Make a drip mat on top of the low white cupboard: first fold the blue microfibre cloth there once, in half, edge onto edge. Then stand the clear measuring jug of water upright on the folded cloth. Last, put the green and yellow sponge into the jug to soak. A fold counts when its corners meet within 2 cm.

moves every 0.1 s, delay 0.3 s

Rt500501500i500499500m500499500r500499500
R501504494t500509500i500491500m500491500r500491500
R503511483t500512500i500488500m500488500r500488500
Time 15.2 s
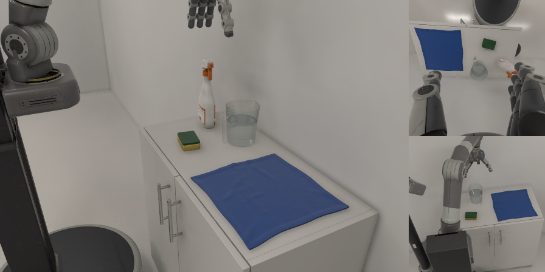C527 R509537501500600500456500590152t500408676i530590678m500590678r470590678e411458492

R506519472501500500500t500510499i500489499m500489499r500489499
R507524464t500508499i500490499m500490499r500490499
R507527461501500501500t500507500i500489500m500489500r500489500
R507527461t500507500i500488500m500488500r500488500
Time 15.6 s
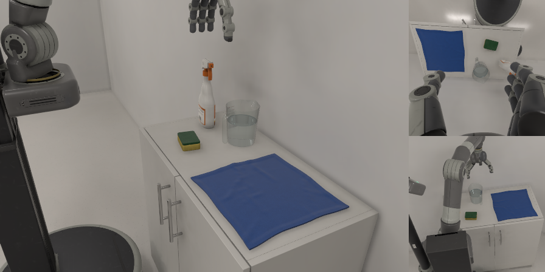C527 R510542494500600500456500590135t500419676i530578678m500578678r470578678e413459490

R508527460501500500500t500507500i500488500m500488500r500488500
R508526460t500507499i500488500m500488500r500488500
R508526460501500500500t500508499i500488500m500488500r500488500
R507527460t500509499i500488500m500488500r500488500
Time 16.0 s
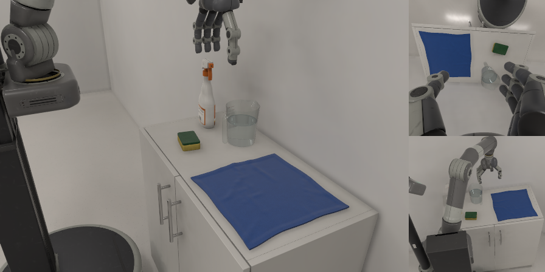C527 R513554476499600502456497590113t500427676i530564678m500564678r470564678e419462484

R507527460t500510500i500488500m500488500r500488500
R507527461501500500500t500511500i500488500m500488500r500488500
R508527461t500511500i500488500m500488500r500488500
R508527460t500511500i500488500m500488500r500488500
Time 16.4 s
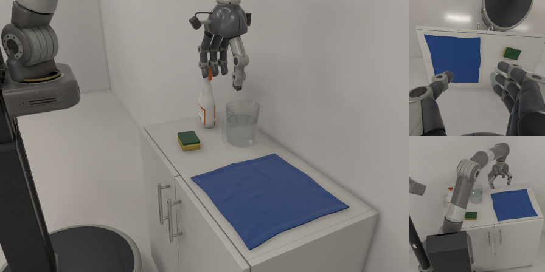C527 R517566458498600503456496590089t500436676i530549678m500549678r470549678e426468476

R507527461500500500500t500511500i500489500m500489500r500489500
R507526460501499500500t500512500i500495500m500495500r500495500
R508526460t500512500i500496500m500496500r500496500
R508527460t500512500
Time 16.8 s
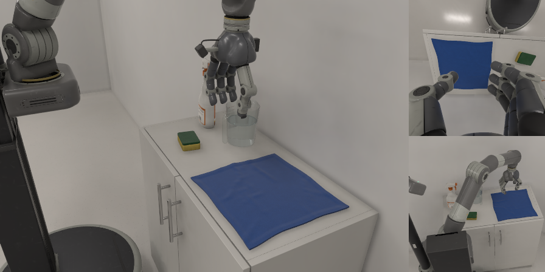C527 R520578440497600505456494589062t500449676i530535678m500535678r470535678e434477467

R507527461500500500500t500508500i500499500m500499500r500499500
R507527461501500500500t500506499i500496499m500496499r500496499
R508528461t500503500i500499500m500499500r500499500
R508529463t500505499i500498500m500498500r500498500
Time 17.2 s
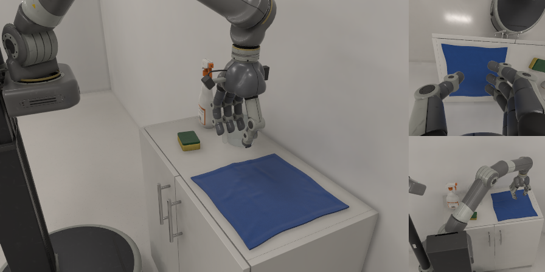C527 R523590422496600506455493589046t500462676i530531678m500531678r470531678e441489456

R507531467t500512497i500495499m500495499r500495499
R506534471500500500500t500502500i500499500m500499500r500499500
R505536474t500499501i500502500m500502500r500502500
R504538478i500504501m500504501r500504501e505536484
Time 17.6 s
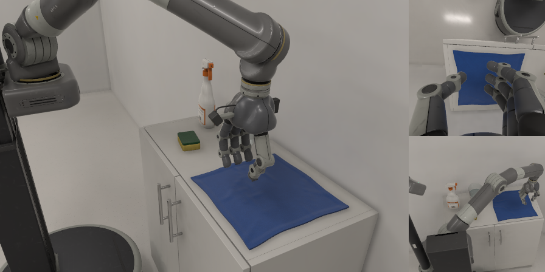C527 R527604406496600508455491589037t500468675i530528678m500528678r470528678e447505447

R503534483e501532484
R503526486e500528488
R503516492e499517494
R501506497
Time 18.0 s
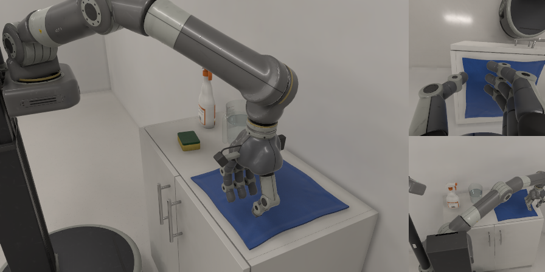C527 R528620396495600508455491589039t500468676i530530678m500530678r470530678e450523439

hold
hold
hold
hold
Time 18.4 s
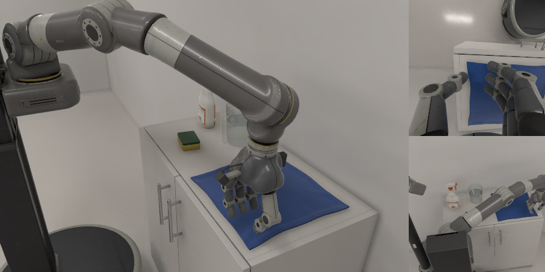C527 R529624394496600508455491589039t500468676i530530678m500530678r470530678e451528437

hold
R501499501
hold
R500500501
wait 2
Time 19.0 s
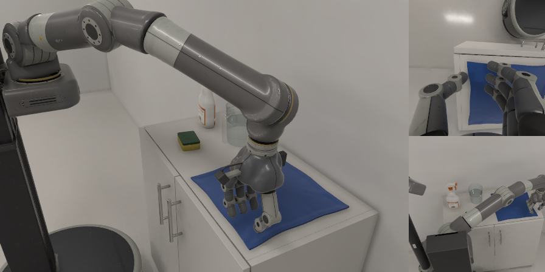C527 R529624394496600508455491589039t500468676i530530678m500530678r470530678e451528438

R501508500
R501517501
R502523502
R502524502
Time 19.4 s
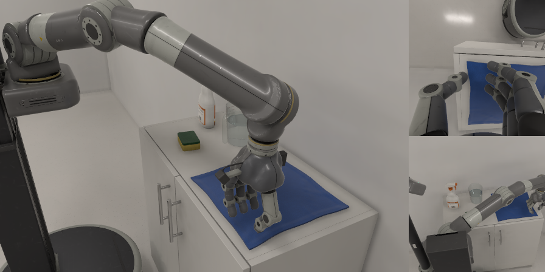C527 R529625394496600508455491589039t500468676i530530678m500530678r470530678e451529438

R502520501
R501515501
R500512501
R500510501t500504500i500496500m500496500r500496500
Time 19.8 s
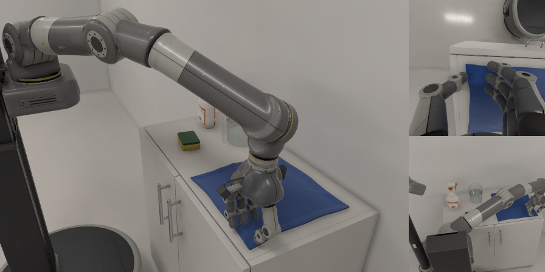C527 R530635395496600508455491589040t500468676i530530678m500530678r470530678e452536438

R499506502t500505499i500497499m500497499r500497499
R498505504t500513496i500492498m500492498r500492498
R497505506t500523492i500488496m500488496r500488496
R497504507t500523492i500488497m500488497r500488497
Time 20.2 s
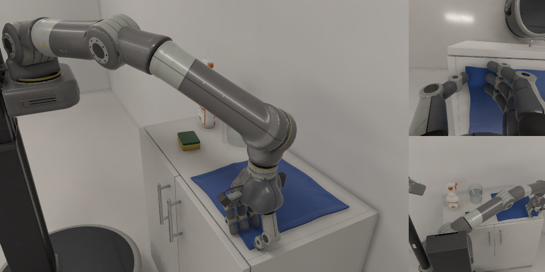C527 R530638394496600507455492589035t500470675i530528678m500528678r470528678e453537438

R497502505t500516495i500490498m500490498r500490498
R497501504t500510497i500492499m500491499r500492499
R497501504t500508498i500494499m500491498r500493499
R498501504t500509497i500495499m500490498r500494499
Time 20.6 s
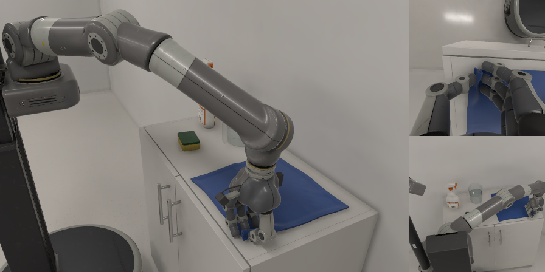C527 R529639397496600507455492589004t500490668i530515674m500518675r470516674e452534438

R498501504t500510497i500496500m500489498r500495500
R498501504t500510496i500496500m500488498r500496500
R498501503t500511496m500487497r500496500
R498500503t500512494i500496499m500486496r500496499
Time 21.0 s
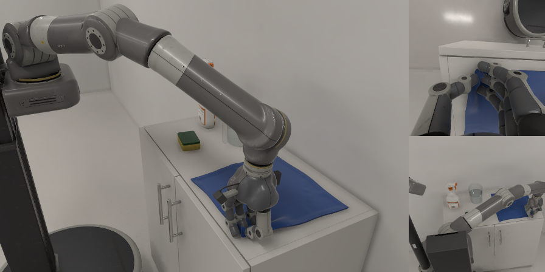C527 R528639398496600508455491589002t500492670i530509674m500517676r470509674e452532438

R497492505t500513494r500496499
R495482509499499499500t500513494i500497500m500485496
R493471514497499498500
R489466520497500498500r500498500
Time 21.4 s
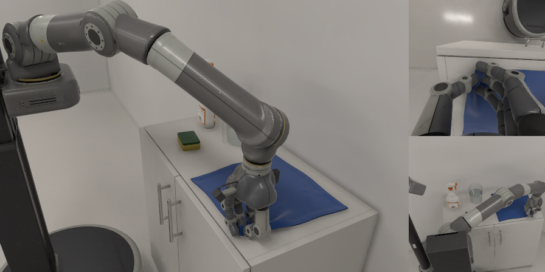C527 R527638400496600508455491589002t500492671i530505673m500518677r470505674e451528438

R486467526496501498500t500512495
R484471530494500498500t500510496i500501501m500485496r500500501
R483475534494500497500t500509496m500486496r500501501
R482479534494500497500t500507497i500502501m500487496
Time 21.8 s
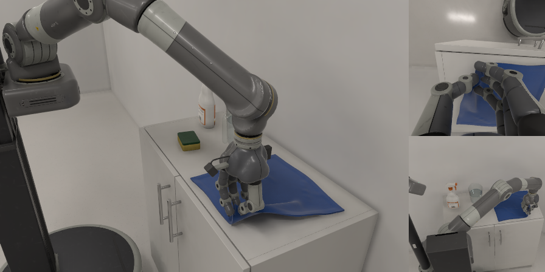C527 R523624408499600502455498589002t500493672i530503673m500518678r470503674e445506442

R484484528495500498500t500505498i500502501m500488496r500502501
R488488521496500499500t500503499i500503502m500489497r500503502
R494494512498500500500t500502500i500503502m500490498r500503502
Rt500501500i500503501r500503501
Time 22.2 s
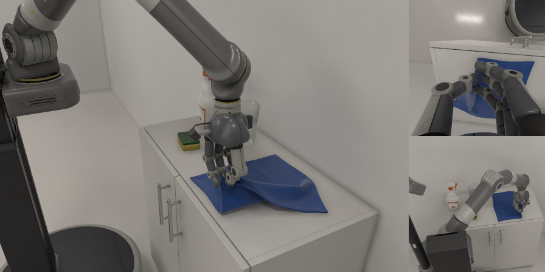C527 R516615422505600493455509589002t500492673i530505675m500517679r470505675e438487453

Rt500501500i500502501m500492498r500502501
Rt500500501i500502501
Rt500499501i500502501r500502501
Rm500493498
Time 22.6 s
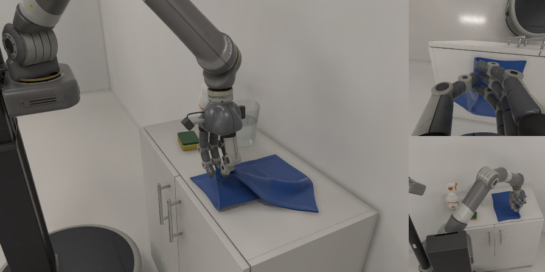C527 R514613425505599491455511588003t500490674i530508676m500516680r470508677e437484456

Rm500494498
Rt500499500
hold
Ri500501501
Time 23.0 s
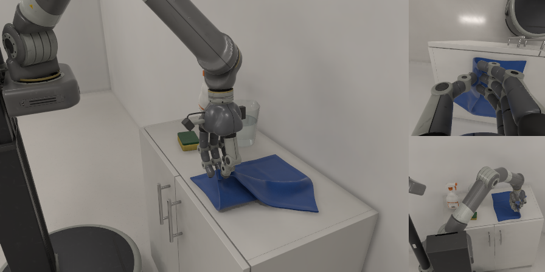C527 R514613425505599491455510588004t500487675i530509677m500515680r470510677e437484456

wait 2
R495503509498500499500
R490508519497500498500
R486511526495500498500
R484512529494501497500
R483514531495501497500
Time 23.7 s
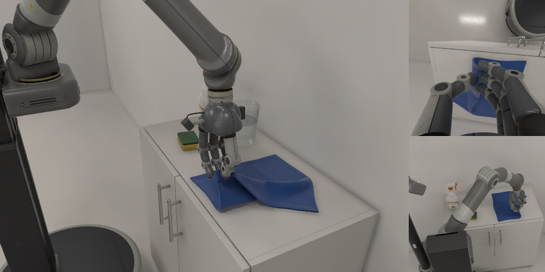C527 R513614428506599489455512588004t500486676i530510678m500514679r470510677e436482459

R483514531495500497500t500501500m500497499
R485515527495500498500
R487516524496500499500
R490518519497500499500
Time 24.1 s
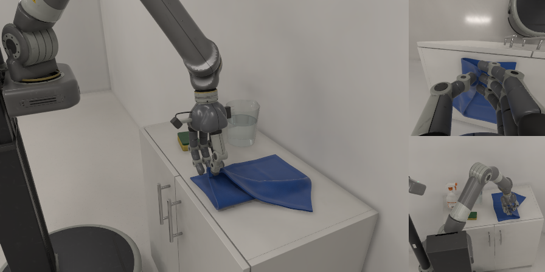C527 R506620441510598481456521587004t500486676i530510678m500514679r470510677e437477471

R492519515497500499500
R493517513498500499500
R494514511t500501500r500501501
R497509506499500500500t500496500i500505500m500502499r500506501
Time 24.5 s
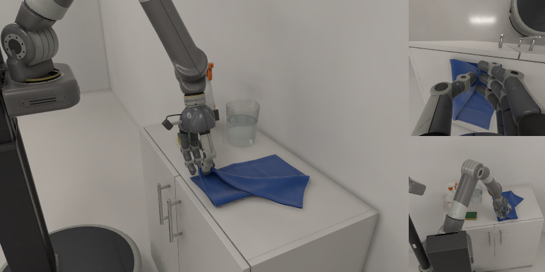C527 R501628450512596476457527586005t500486676i530510678m500514679r470510677e442479483

R499503501t500488500i500514500m500510499r500514501
R500500500t500483500i500517500m500516499r500517500
Rt500485500i500515500r500515500
hold
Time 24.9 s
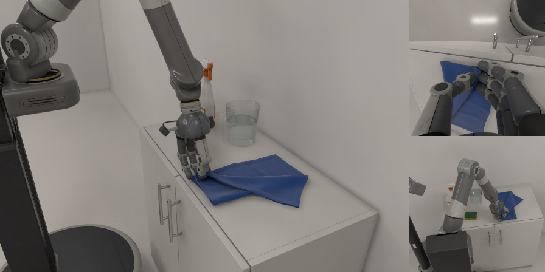C527 R499633454513596474457529585008t500484676i530513678m500515679r470513678e444481488

hold
hold
Rm500501500
hold
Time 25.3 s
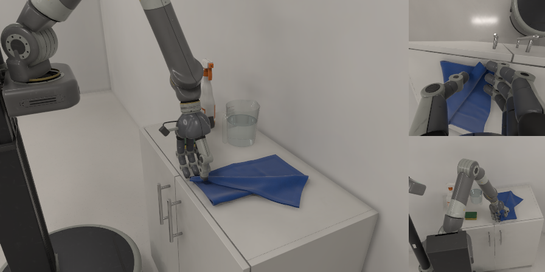C527 R499633454513596474457529585038t500468676i530530678m500529678r470530678e444481488

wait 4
R499501499
hold
R500500500
hold
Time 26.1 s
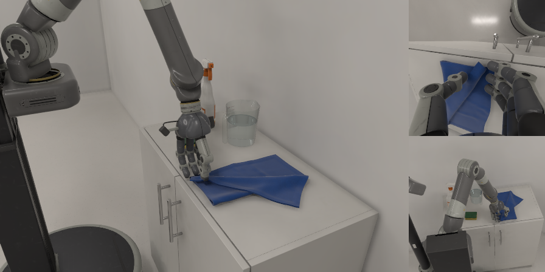C527 R499633454513596474457529585040t500467676i530530678m500531678r470531678e444481487

R500498500500501500500
R500488500501503499500
R503477499503506499500
R512473495505510499500
R523475491507514499500
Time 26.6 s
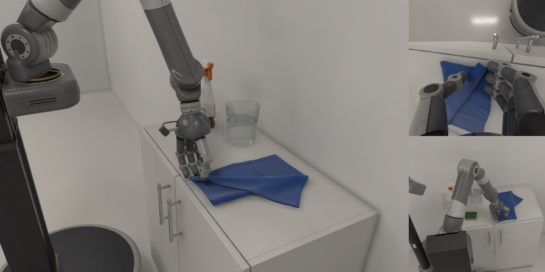C527 R499633454513596474458529586040t500467676i530530678m500531678r470531678e443479487

R533483488508515499500
R538490486508515498500
R540494485508516498500
R541494485507516498500
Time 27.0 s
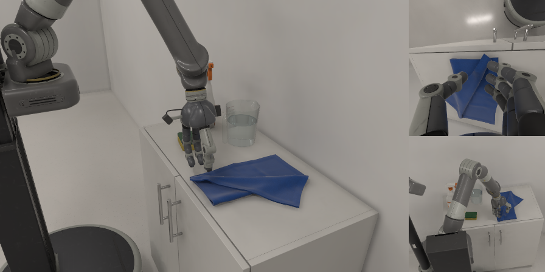C527 R506621451511597480475523594040t500467676i530530678m500531678r470531678e439477477

R541496485507515498500
R540498485507515497500
R540501485507514497500
R540505485506512498500
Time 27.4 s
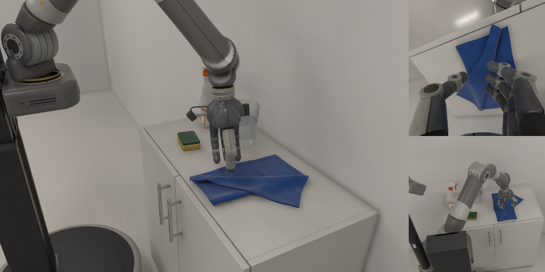C527 R524618445509599488499512599040t500467676i530530678m500531678r470531678e446487469

R539507486506512498500
R539508486505512498500
R537507486505511497500
R535508487505511497500
